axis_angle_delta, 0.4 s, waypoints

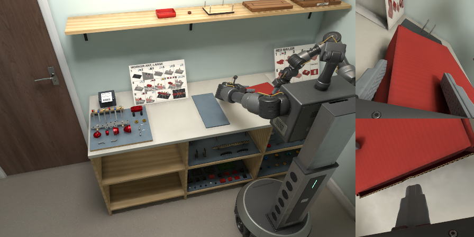R 493 -97 932, 26 19 -95, -4 -98 -20, 0. L 638 8 886, -6 -98 -17, -95 0 31, 80. Base. Camera -801 983 2037, 72 -20 -66, -27 -96 0

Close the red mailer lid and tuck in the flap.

right position: 0.0 0.0 -0.1
left position: -0.3 0.1 -0.5; rotation: 0.20 -0.98 -0.05 4.8
base: 0.0 0.0 0.0
